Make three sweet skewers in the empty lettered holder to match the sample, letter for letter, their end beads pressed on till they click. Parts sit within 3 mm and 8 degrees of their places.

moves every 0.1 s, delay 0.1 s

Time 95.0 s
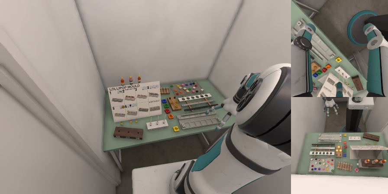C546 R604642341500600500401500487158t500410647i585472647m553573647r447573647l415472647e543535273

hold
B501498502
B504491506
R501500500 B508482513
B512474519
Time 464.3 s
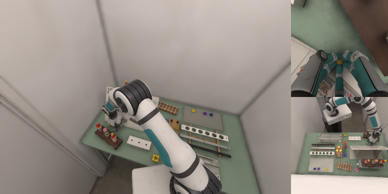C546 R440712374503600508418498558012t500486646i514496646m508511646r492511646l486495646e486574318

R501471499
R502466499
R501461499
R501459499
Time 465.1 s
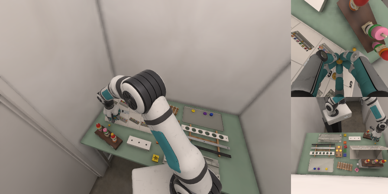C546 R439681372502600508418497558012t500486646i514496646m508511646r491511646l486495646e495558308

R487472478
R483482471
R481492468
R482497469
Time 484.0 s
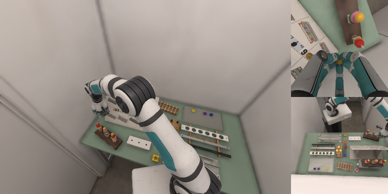C546 R418674374496600502404496527012t500486646i513496647m508512646r491512646l486495647e488566310

R485491473
R487495477
R490497482
R494499488
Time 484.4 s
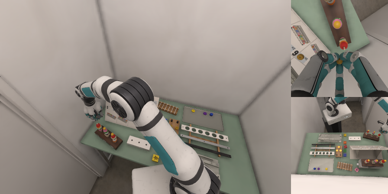C546 R412672364497600502404496527012t500486647i513496647m508512646r492512646l486496647e486564306

R497499492
R499498496
R500498498
hold
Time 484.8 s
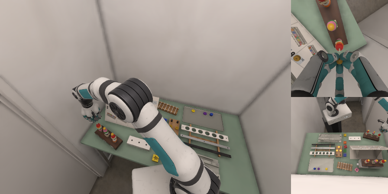C546 R411672362497600501404496527012t500486647i513496647m508512646r492512646l486496647e485564305

hold
R501501499
R501503499
R501506499
R501509499
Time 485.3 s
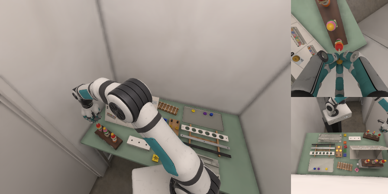C546 R410673363496600501404496527012t500486647i513496647m508512646r492512646l486496647e485564305

R501510499
R501508499
R501507499
R501507499
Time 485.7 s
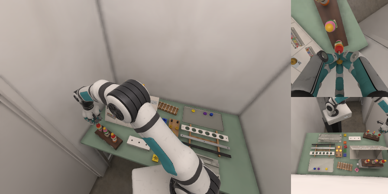C546 R410678362496600501404496527012t500486647i513496647m508512646r492512646l486496647e484566306

R501506499
R501505499
R501504499
R502503499m495490494r505491495l511505493
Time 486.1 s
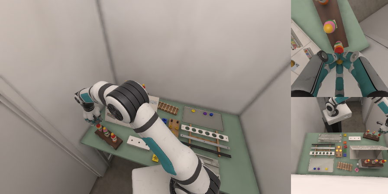C546 R410681362497600501404496527012t500486647i513496647m508512646r492512646l486496647e483567307

R502502499
R501501499
R501501499
hold
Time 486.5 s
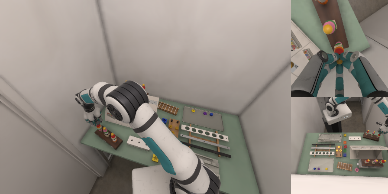C546 R410682362496600501404496527012t500486647i513496647m509511646r491512647l487496647e483568307

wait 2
Rt501512493i483507489m490485489r509485490l517507489
Rt501517489i476509483m486479483r513479484l524509483
R501499499
R501500499i476508483m486479483r513479484l524509483
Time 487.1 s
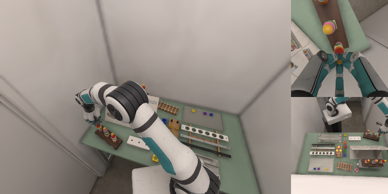C546 R410682362496600501404496527011t500487646i513496646m508511646r492512646l487496646e483568307

R501501499
R501502499t501516490
R501502499
R502503499
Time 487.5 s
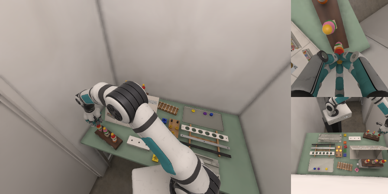C546 R410683362496600501404496527011t500487646i513496646m508511646r492512646l487496646e482568307

R502503499
R502504499
R502505499
R502506499
hold
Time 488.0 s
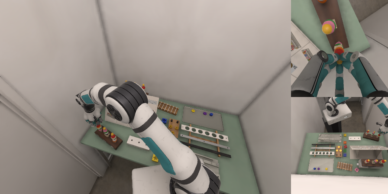C546 R410683363496600502404496527011t500487646i513496646m508511646r492512646l487496646e482569308

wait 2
Rt501514492i479508485m488481486r511481486l521509485
R503504498t501513493i480507487m489483488r510483488l519508487
R502503498t501512494i482507488m490484489r509484489l518508488
R502502498t501511494i483506489m490485490r509485490l517507489
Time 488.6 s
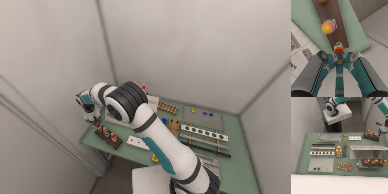C546 R410683363496600502404496527011t500487646i513496646m508511646r492512646l487496646e482569308

R502500498t501511494m491485490r508485490l516507489
R502499499t501510494i484506490m491486490r508486491l516507490
R502498499t501510494l515507490
R502497499t501510494
Rt501510494
R501497498
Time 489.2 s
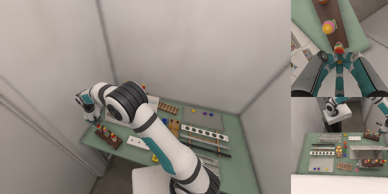C546 R410682363496600501404496527011t500487646i513496646m508511646r492512646l487496646e482568307

hold
R501498499
Rt501509495i485506490m492487491r507487491l514506491
hold
Rt501509495
Rt501509495
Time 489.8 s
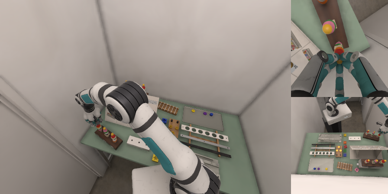C546 R410682362496600501404496527011t500487646i513496646m508511646r492512646l487496646e483568307

Rt501509495
R502500499t501509495
R502501499
R501502499
R501501499
R502501499
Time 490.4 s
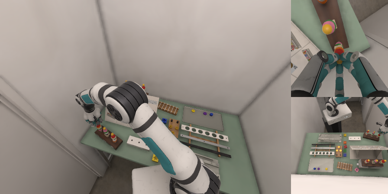C546 R410683363496600501404496527011t500487646i513496646m508511646r492512646l487496646e482568307

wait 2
R501501499t501507496i488504493m494490493r506490494l511505493
Rt500502499i496501498m498497498r502497498l504502498
Rt500499500i501500500m500501500r500501500l499500500
hold
Rt500499500m501500500r499500500
Rt500499500i501500500m501500500r499500500l499500500
Rt500497500i503499500m502502500r498502500l497499500
Rt500492499i507498499m504506499r495506499l493498499
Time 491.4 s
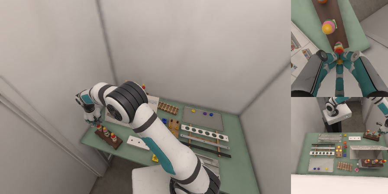C546 R410683363496600501404496527016t500485647i515496647m510513647r490514647l485495647e482568308

Rt500489499i510496499m507509499r493509499l489496499
Rt500488500i511496500m507510500r493510500l489496500
Rt500489501i511496501m507510501r493510501l489496501
Rt500490501i511496501m507509501r493509501l489496501
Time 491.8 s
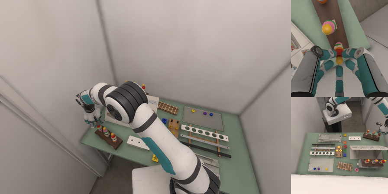C546 R410683362496600501404496527038t500473646i525492646m516522646r484522646l475492646e482568307

Rt500489500i511496500m507509500r493509500l489496500
Rt500489500i512496500m507510500r493509500l489496500
Rt500488500i512496500m507510500r493510500l489496500
Rt500489500i512496500m507510500r493510500l488496500
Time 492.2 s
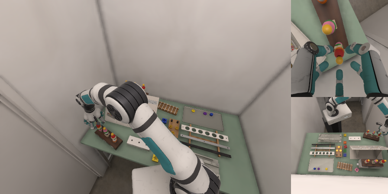C546 R410683362496600501404496527064t500459647i538488646m524532646r476533646l462487647e482568307

Rt500489500i512496500m507510500r493510500l488496500
Rt500489500i512496500m507510500r493510500l488497500
Rt500489500i512496500m507510500r493510500l488497500
Rt500488500i511496500m507510500r493510500l489497500
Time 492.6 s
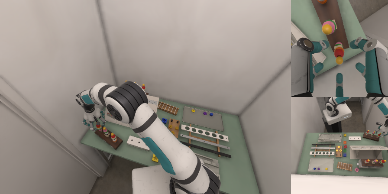C546 R410683362496600501404496527092t500446647i552483647m532544647r468544647l449483647e482569307

Rt500488500i511496500m507510500r493510500l489496500
Rt500488500i511497500m507510500r493510500l489496500
Rt500489500i512497500m507510500r493510500l488496500
Rt500489500i511497500m507509500r493509500l489496500
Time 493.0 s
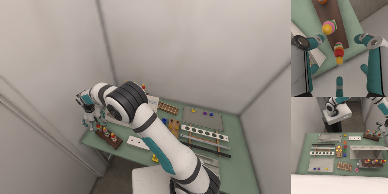C546 R410683362496600501404496527121t500431647i565479647m540555647r460556647l436479647e482569307

hold
hold
hold
hold
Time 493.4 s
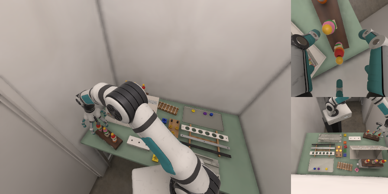C546 R410683362496600501404496527139t500422647i573476647m546563647r454563647l427476647e482569307

hold
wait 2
R501496499
R501492499
R501484499
